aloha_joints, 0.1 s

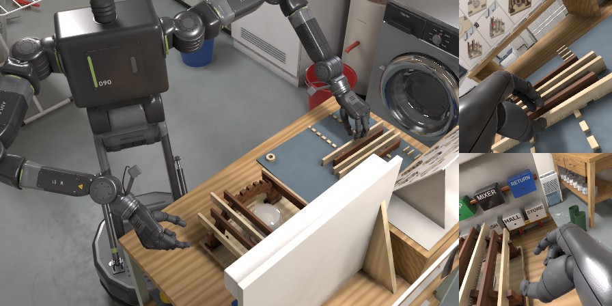R joints 77 27 -93 92 32 -28 120, 555 77 1009, 4 82 -57, 100 -5 0, 30, tips 15 16 124, 15 78 126, 7 44 74, -10 40 66, -21 39 60. L joints 63 112 -103 95 110 2 -10, 271 685 920, 24 10 -97, -89 -37 -26, 16, tips 15 -31 124, 24 -62 125, 6 -63 126, -10 -40 66, -21 -39 60. Torso joints 347. Base. Camera 1331 5 2107, -67 17 -72, 27 96 -2
[1.091, 1.963, -1.806, 1.661, 1.913, 0.032, -0.178, 0.16, 0.015, -0.031, 0.124, 0.024, -0.062, 0.125, 0.006, -0.063, 0.126, -0.010, -0.040, 0.066, -0.021, -0.039, 0.060, 1.352, 0.471, -1.629, 1.613, 0.557, -0.489, 2.099, 0.32, 0.015, 0.016, 0.124, 0.015, 0.078, 0.126, 0.007, 0.044, 0.074, -0.010, 0.040, 0.066, -0.021, 0.039, 0.060, 0.347, 0.000, 0.000, 0.000]

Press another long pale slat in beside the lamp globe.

[1.142, 1.950, -1.853, 1.644, 1.895, 0.032, -0.176, 0.11, 0.015, -0.036, 0.123, 0.023, -0.060, 0.125, 0.006, -0.060, 0.124, -0.010, -0.040, 0.066, -0.021, -0.039, 0.060, 1.352, 0.470, -1.629, 1.612, 0.557, -0.490, 2.099, 0.32, 0.015, 0.016, 0.124, 0.015, 0.079, 0.126, 0.007, 0.044, 0.074, -0.010, 0.040, 0.066, -0.021, 0.039, 0.060, 0.347, 0.000, 0.000, 0.000]
